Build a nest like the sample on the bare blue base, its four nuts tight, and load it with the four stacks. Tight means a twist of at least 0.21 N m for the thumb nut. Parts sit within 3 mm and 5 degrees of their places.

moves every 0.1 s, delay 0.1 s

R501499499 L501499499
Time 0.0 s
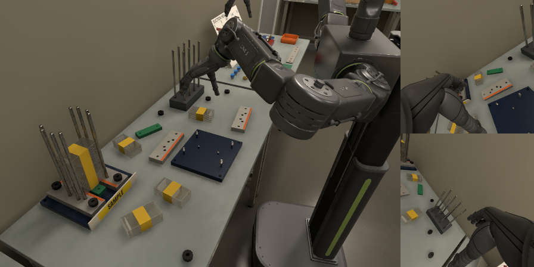C537 R544573553500600500402500519080t513490603i518589604m503589605r489590602l476588586e638541571 L504599433501600500598499481081t513510603i518411604m503410605r489410602l476412586e551564356

B502503494
B507509480
L500500499 B513517462
B518524447
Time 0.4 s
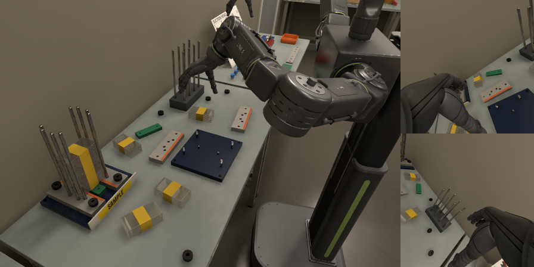C537 R546573555500600500403500523080t513490603i518589604m503589605r489590602l476588586e639541569 L502598436500600499597499477081t513510603i518411604m503410605r489410602l476412586e547564357

R498500497 B521527441
B521526443
B517521453
B511514468
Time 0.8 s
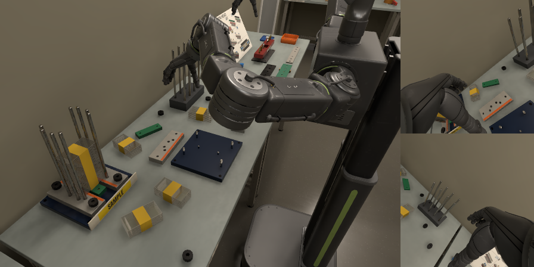C537 R552573558501600500408500538080t513490603i518589604m503589605r489590602l476588586e647541559 L489599449501600500592499462081t513510603i518411604m503410605r489410602l476412586e522564364

hold
hold
hold
hold
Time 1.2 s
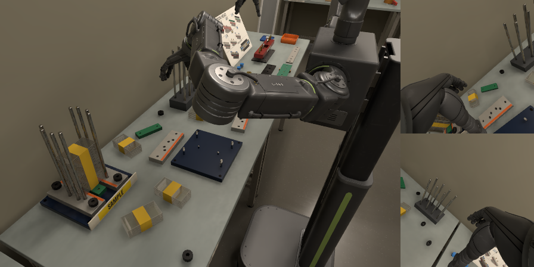C537 R555573560500600500409500542080t513490603i518589604m503589605r489590602l476588586e651541555 L488598453500600499591499458081t513510603i518411604m503410605r489410602l476412586e514564368

hold
hold
hold
hold
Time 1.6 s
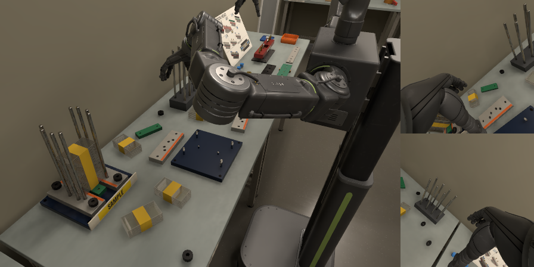C537 R554573560500600500409500542080t513490603i518589604m503589605r489590602l476588586e650541555 L487599453501600499591499458081t513510603i518411604m503410605r489410602l476412586e514564368

hold
hold
hold
hold
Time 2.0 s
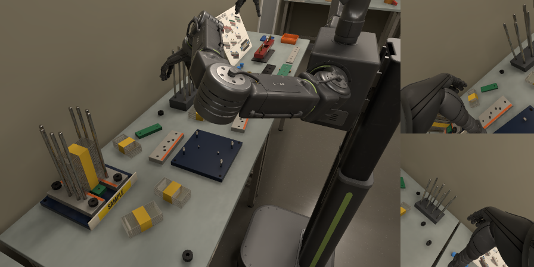C537 R554573560500600500409500542080t513490603i518589604m503589605r489590602l476588586e650541555 L488598453501600499591499458081t513510603i518411604m503410605r489410602l476412586e514564368

hold
hold
hold
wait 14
L498504501500501500500t500496501i500504501m500504500r500505500l500503502
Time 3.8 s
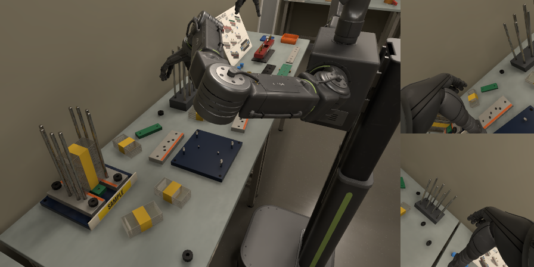C537 R554573560500600500409500542080t513490603i518589604m503589605r489590602l476588586e650541555 L488599453501600499591499458081t513510603i518411604m503410605r489410602l476412586e514564368

L494510503500502500500t500490501i500510501m500510500r500510500l500507504e499499503
L488519507500505500500t500489501i500513501m500512500r500512500l500509504e499497505
L483525510500506500500t500488500i500511500m500512500r500512500l501510504e498496507
L479530513500508500500t500495500i500501500m500501500r500505500l501505502e495501510
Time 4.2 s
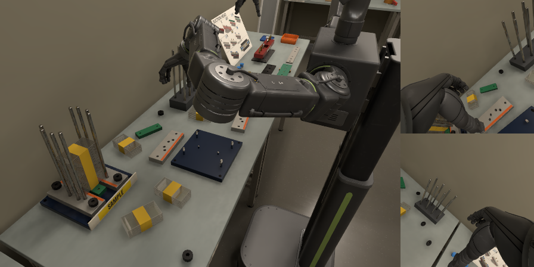C537 R554573560500600500409500542080t513490603i518589604m503589605r489590602l476588586e650541555 L485603455501600499589499455066t513500605i518423606m503421605r490421602l476420590e514564368

L476533514500509500500t500483500i500507500m500504500r500504500l500504501
L475535515501509501500t500498500i500499500m500501500l500502501
L475537515501509501500t501487499i500507500m500505500
L475537515501509501500t500505500i500500499m500502500
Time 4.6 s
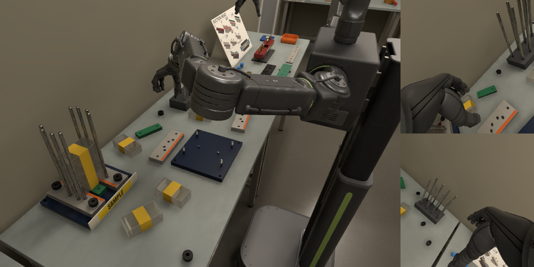C537 R554573560500600500409500542080t513490603i518589604m503589605r489590602l476588586e650541555 L476614460501600499584498446051t513490605i518427606m503425605r490426602l477425592e512566373

L476537515501510501500
L476537516501510501500i500498500
L476538515501509501500
L475538516500509500500
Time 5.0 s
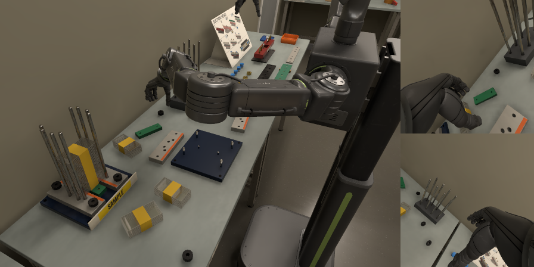C537 R554573560500600500409500542080t513490603i518589604m503589605r489590602l476588586e650541555 L468627466501600499577499437053t513493605i518427605m503427605r490427602l477425592e508572378

L474538516500509500500
L473538517501509501500
L474538517501509501500
L476537515501509501500
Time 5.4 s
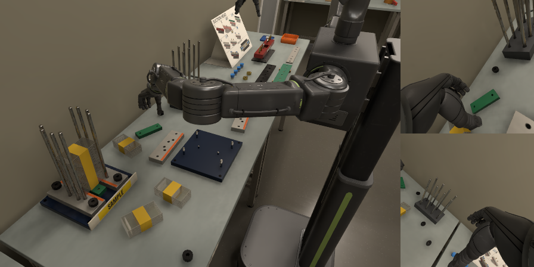C537 R554573560500600500409500542080t513490603i518589604m503589605r489590602l476588586e650541555 L458640471501600499570498429054t513493605i518427605m503427605r490427602l477425592e506580387

L478535513501508501500
L483527510501506501500
L489519508501504501500
L494509504
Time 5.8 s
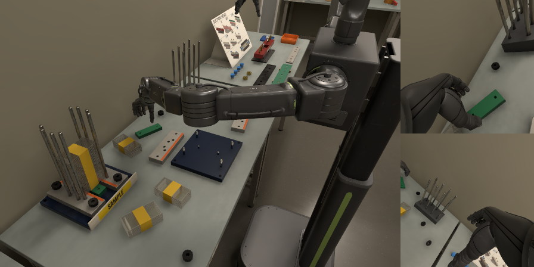C537 R554573560500600500409500542080t513490603i518589604m503589605r489590602l476588586e650541555 L451652476501600499563499422054t513493605i518427605m503427605r490427602l477425592e504588396

L498504502500501501500
hold
hold
hold
hold
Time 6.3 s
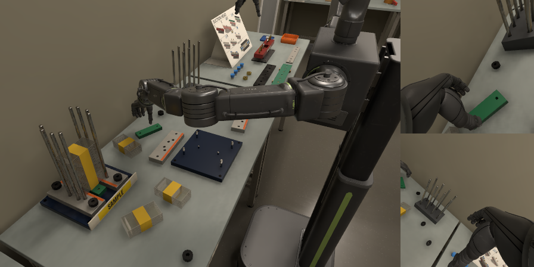C537 R554573560500600500409500542080t513490603i518589604m503589605r489590602l476588586e650541555 L450653477500600499562499422054t513493605i518427605m503427605r490427602l477425592e505591399

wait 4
L501499498
L502498498
hold
hold
hold
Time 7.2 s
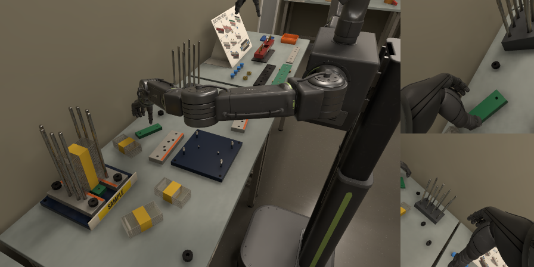C537 R554573560500600500409500542080t513490603i518589604m503589605r489590602l476588586e650541555 L450653477500600499562499422054t513493605i518427605m503427605r490427602l477425592e504590399

L501502498
L502506498
L502512499e500504505
L503518500
L503522501
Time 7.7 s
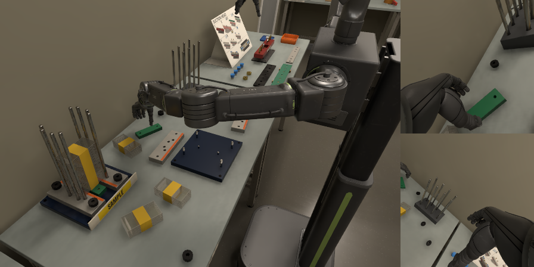C537 R554573560500600500409500542080t513490603i518589604m503589605r489590602l476588586e650541555 L450656477500600499562499422054t513493605i518427605m503427605r490427602l477425592e505591399

L504525500
L504524500
L503523499
L502517500
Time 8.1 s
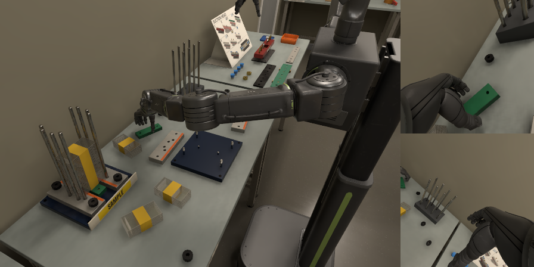C537 R554573560500600500409500542080t513490603i518589604m503589605r489590602l476588586e650541555 L451664477500600499562499422054t513493605i518427605m503427605r490427602l477425592e505595401

L503512500
hold
L502502499
hold
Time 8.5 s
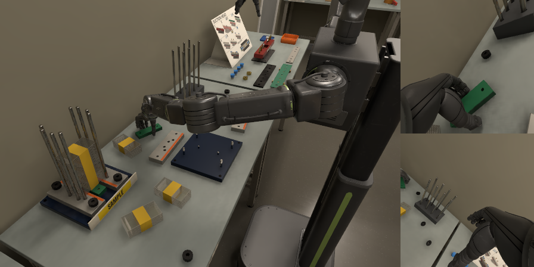C537 R554573560500600500409500542080t513490603i518589604m503589605r489590602l476588586e650541555 L451668477500600499562499422054t513493605i518427605m503427605r490427602l477425592e505598402

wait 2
Lt500497500i500504500m500505500r500505500l500504500
hold
Lt500497500i500504500m500505500r500505500
Lt500497500i500505500m500505500r500505500l500503500
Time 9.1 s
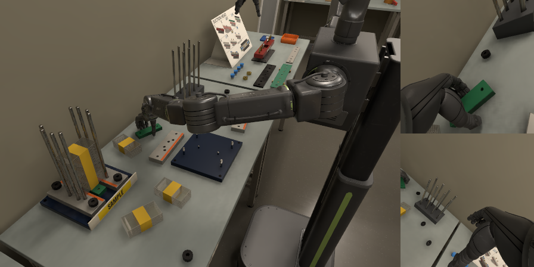C537 R554573560500600500409500542080t513490603i518589604m503589605r489590602l476588586e650541555 L452669477500600499562499422049t513492605i518430605m503430605r490430602l477429592e506598402

Lt500497500i500505500m500505500r500505500l500504500
Lt500497500i500505500m500505500r500505500
Lt500496500i500505500m500505500r500505500l500503500
Lt500496500i500505500m500505500r500505500l500504500
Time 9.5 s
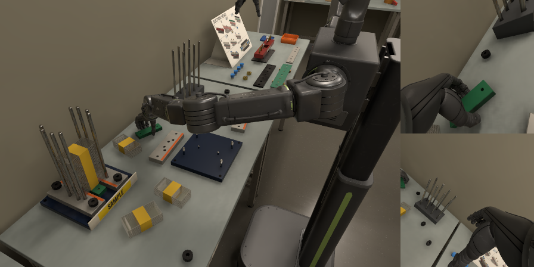C537 R554573560500600500409500542080t513490603i518589604m503589605r489590602l476588586e650541555 L452669477500600499562499422040t513488605i518436606m503436605r490436602l477433592e506598402

Lt500495500i500506500m500505500r500505500
Lt500495500i500506500m500505500r500505500l500503500
Lt500499500i500504500m500506500r500505500l500504500
Lt500492498i500504499m500502499l500508500
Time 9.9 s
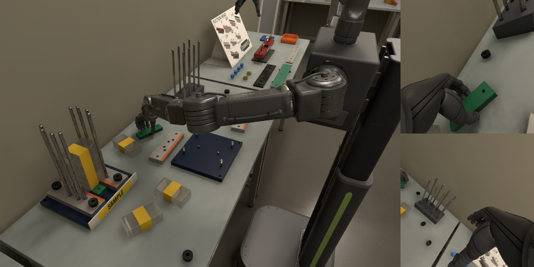C537 R554573560500600500409500542080t513490603i518589604m503589605r489590602l476588586e650541555 L452669477500600499562499422032t513485605i518441606m503441606r490442602l477437592e506598402

Lt501479495i500508497m500503498r500502499
Lt502468490i500513496m500505497r500503499
Lt502468489i499515495m500507497r500504499
Li499517495m500509497l500502500
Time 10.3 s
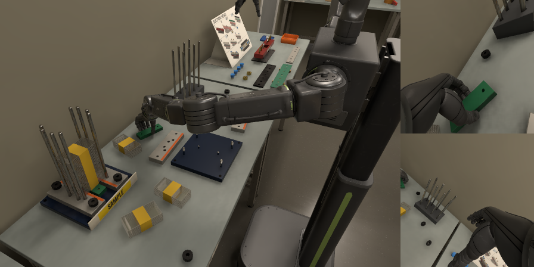C537 R554573560500600500409500542080t513490603i518589604m503589605r489590602l476588586e650541555 L452669477500600499562499422029t513483604i518442605m503442605r489443602l477445592e506598402

hold
hold
Lt501471490i500518494r501505498
hold
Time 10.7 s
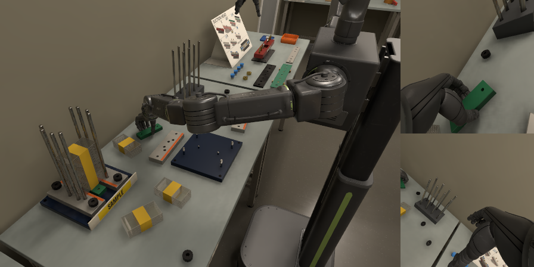C537 R554573560500600500409500542080t513490603i518589604m503589605r489590602l476588586e650541555 L452669477500600499562499422028t514482604i517441605m503442605r489443603l477447592e506598402

hold
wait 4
L501496499t500470489m501509497r500504499
L501493499
L501486499
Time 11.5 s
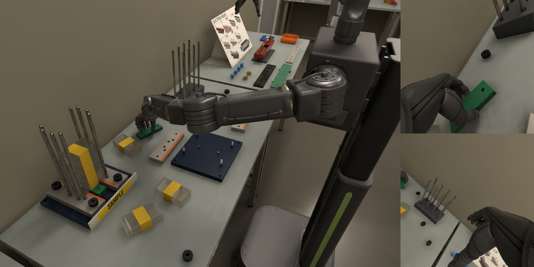C537 R554573560500600500409500542080t513490603i518589604m503589605r489590602l476588586e650541555 L452669477500600499562499422028t514482604i518442605m503442605r489443602l477447592e505598402

L501480498500501500500
L504472496500503500500e498484491
L507466494500504500500e498481486
L512462492500507500500e498479482
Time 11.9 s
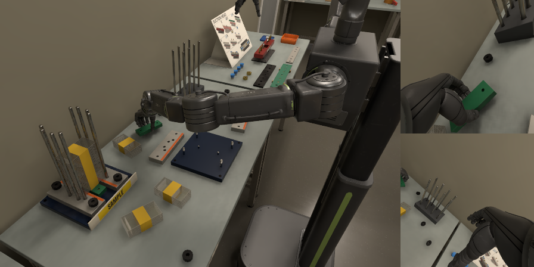C537 R554573560500600500409500542080t513490603i518589604m503589605r489590602l476588586e650541555 L452663477500600499561499421028t513483604i518442605m503442605r489443602l477447592e505595400

L517463490500510499500t499470490e500481478
L524470487500513499500
L530480483500516499500
L535490480500518500500
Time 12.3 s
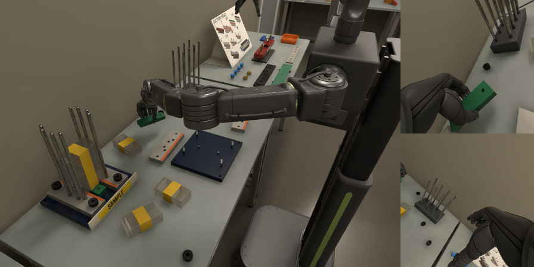C537 R554573560500600500409500542080t513490603i518589604m503589605r489590602l476588586e650540555 L457651474500600499553499415028t512483605i518442605m503442605r489442602l477447592e505588392

L538496479500520500500
L540499478500521499500
L540499478500521499500
L538500478500521499500
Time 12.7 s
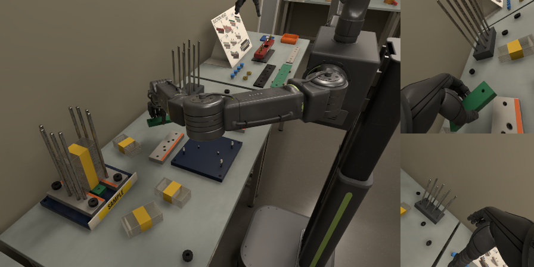C537 R554573560500600500409500542080t513490603i518589604m503589605r489590602l476588586e650540555 L469648468499600499532499405028t512483605i518442605m503442605r489442602l477447592e507587380

L537499478500520499500e509501475
L537499479500520499500t502470489i499517495e509500477
L537498479500520499500
L538498479500521499500
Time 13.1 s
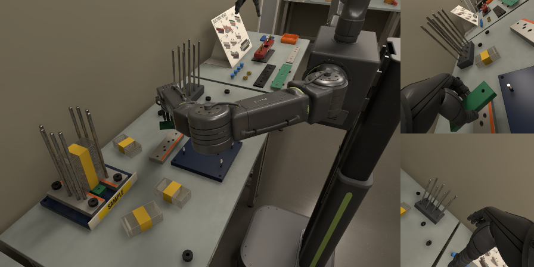C537 R554573560500600500409500542080t513490603i518589604m503589605r489590602l476588586e650540555 L481648460499600499509499400028t512483605i518442605m503442605r489442602l477447592e510588371

L539498479500521499500
L540499478500521499500
L540501478500521499500
L539501479499520499500
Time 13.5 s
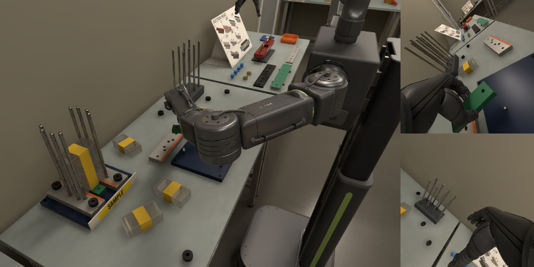C537 R554573560500600500409500542080t513490603i518589604m503589605r489590602l476588586e650540555 L494648453499600500485500401028t512482604i517442605m504442605r489443602l477447592e514588363

L537502480499520499500
L534505481500518499500e508500488
L530510483500516500500
L523516487500512500500
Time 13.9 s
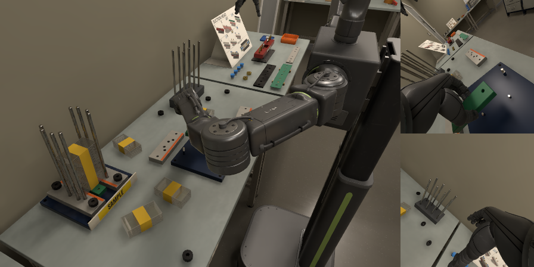C537 R554573560500600500409500542080t513490603i518589604m503589605r489590602l476588586e650540555 L507648447499600500462499407028t512482604i517442605m504442605r489443602l477447592e518589357

L517520491500509500500
L510521494
L506519496500503499500
L503515497
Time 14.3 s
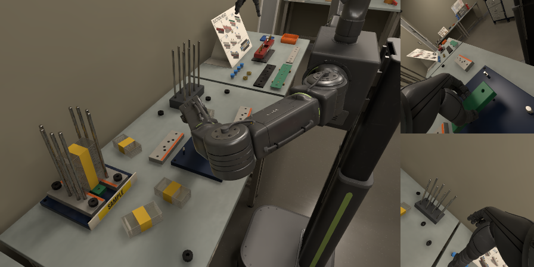C537 R554573560500600500409500542080t513490603i518589604m503589605r489590602l476588586e650540555 L513655443498600500451499413028t512482604i517442605m504442605r489443602l477447592e519591356

L502510499
hold
hold
L501500499
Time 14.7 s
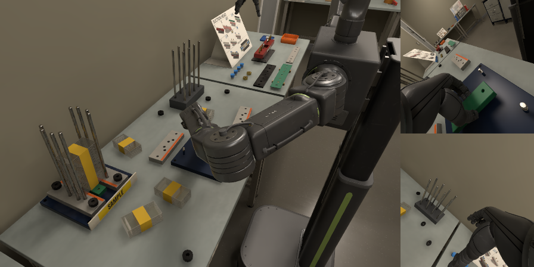C537 R554573560500600500409500542080t513490603i518589604m503589605r489590602l476588586e650540555 L514659443499600500450500413028t512482604i517442605m504442605r489443602l477447592e519593356

hold
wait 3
Lt503471490
hold
hold
